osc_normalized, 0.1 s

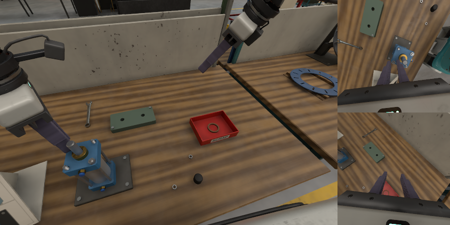R 539 -226 259, 35 35 -87, 70 -71 0, 50. L 361 189 204, 0 1 -100, -83 -56 0, 21. Base. Camera 147 -16 493, 66 -14 -74, -20 -98 0

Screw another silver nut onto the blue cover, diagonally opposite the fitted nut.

[0.000, 0.000, 0.000, 0.000, 0.000, 0.000, 0.22, 0.000, 0.000, 0.000, 0.000, 0.004, 0.325, 0.67, 0.000, 0.000, 0.000]
